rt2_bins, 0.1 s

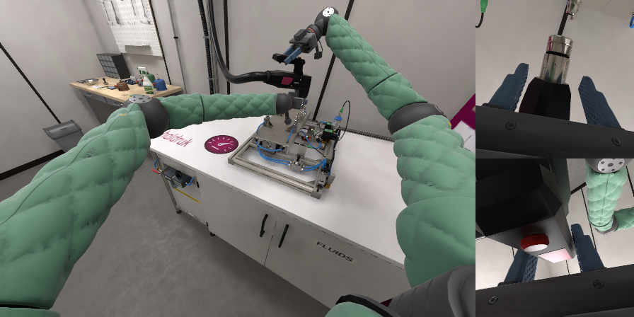R 865 -408 503, -7 80 -59, -100 -7 1, 40. L 869 -526 320, 57 -80 -20, 80 59 -8, 62. Camera 152 -30 599, 76 -19 -63, -24 -97 0

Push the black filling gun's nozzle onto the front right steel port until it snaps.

0 128 127 128 128 128 128 184 129 127 127 128 128 128 110
